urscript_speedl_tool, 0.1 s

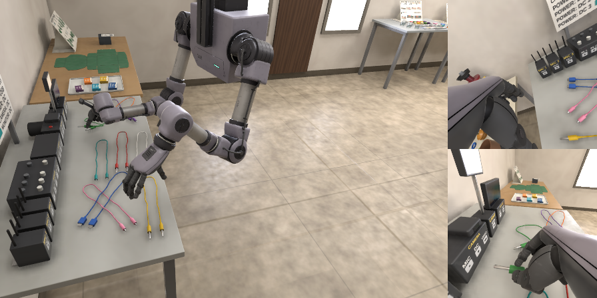R -605 797 1293, -49 86 -11, -12 6 99, 1, tips 17 34 124, 21 54 125, 5 45 63, -12 43 55, -28 40 51. L -197 635 710, 0 100 0, 80 0 59, 96, tips 15 12 123, 26 -105 124, 5 -106 125, -16 -106 122, -40 -102 103. Base. Camera 897, 4 57 82, 100 -6 0

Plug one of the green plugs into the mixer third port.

speedl(in_tool([-0.003, -0.017, -0.004, -0.14, -0.03, 0.11]), a=5) # right
rq_move(255) # right
set_thumb([0.000, 0.000, 0.000]) # right
set_index([0.000, 0.000, 0.000]) # right
set_middle([0.000, 0.000, 0.000]) # right
set_ring([0.000, 0.000, 0.000]) # right
set_little([0.000, 0.000, 0.000]) # right
speedl(in_tool([0.000, 0.000, 0.000, 0.00, 0.00, 0.00]), a=5) # left
rq_move(0) # left
set_thumb([0.000, 0.000, 0.000]) # left
set_index([0.000, 0.000, 0.000]) # left
set_middle([0.000, 0.000, 0.000]) # left
set_ring([0.000, 0.000, 0.000]) # left
set_little([0.000, 0.000, 0.000]) # left
set_base([0.000, 0.000, 0.00])
